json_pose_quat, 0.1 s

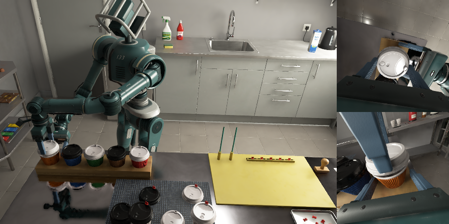R 574 129 66, 62 69 -37, 74 -67 0, 89. L 588 146 133, 0 0 -100, -67 -75 0, 82. Base. Camera 808 1206 898, -57 -64 -52, -75 66 3
{"right": {"position": [0.574, 0.129, 0.066], "rotation": [0.228, -0.757, -0.337, -0.512], "gripper": 0.089}, "left": {"position": [0.588, 0.146, 0.133], "rotation": [0.002, 0.934, -0.357, 0.001], "gripper": 0.082}, "base": [0.000, 0.000, 0.000]}

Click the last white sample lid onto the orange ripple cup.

{"right": {"position": [0.582, 0.138, 0.066]}, "left": {"position": [0.588, 0.146, 0.126], "gripper": 0.073}}
